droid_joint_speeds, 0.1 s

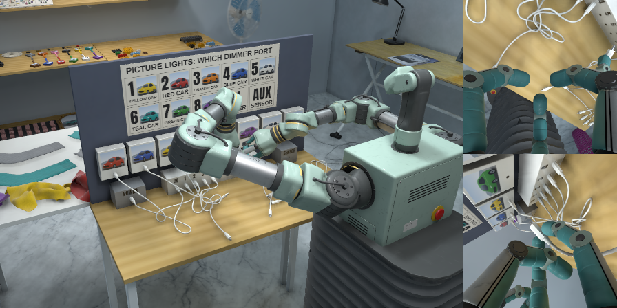R joints 89 11 -90 102 -151 59 90, 555 177 164, 52 64 -56, -82 19 -55, 20, tips 0 28 103, 11 5 149, -13 5 149. L joints 131 58 -117 117 -104 91 7, 463 288 207, 24 -9 -97, 91 -34 25, 28, tips 0 22 132, 19 -11 133, -19 -11 133. Torso joints 279. Base. Camera -650 927 924, 76 -46 -47, -51 -86 0

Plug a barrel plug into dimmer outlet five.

[0.16, -0.30, -0.21, -0.22, -0.17, 0.48, 0.07, 0.96, 0.000, 0.000, 0.000, 0.000, 0.000, 0.000, 0.000, 0.000, 0.000, 0.14, 0.03, -0.17, -0.13, 0.01, 0.48, 0.09, 0.80, 0.000, 0.000, 0.000, 0.000, 0.000, 0.000, 0.000, 0.000, 0.000, 0.000, 0.000, 0.000, 0.00]
